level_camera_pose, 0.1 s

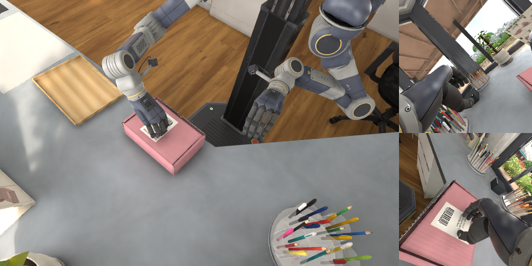R -69 707 442, 0 100 1, 77 0 -63, 35, tips 15 21 125, 21 72 125, 4 72 125, -13 73 122, -28 74 109. L 214 583 365, -31 70 -65, 45 71 55, 40, tips 15 -19 124, 21 -74 125, 4 -74 125, -12 -75 122, -27 -77 110. Base. Camera 1554, 10 86 51, 99 -11 0
R483677361500600501577500437035t500500500i500500500m500500500r500500500l500500500 L553646341469570435545571555040t500500500i500500500m500500500r500500500l500500500 B500500500

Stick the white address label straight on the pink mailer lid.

R483677361500600501577500437036r500501500 Lr500501500
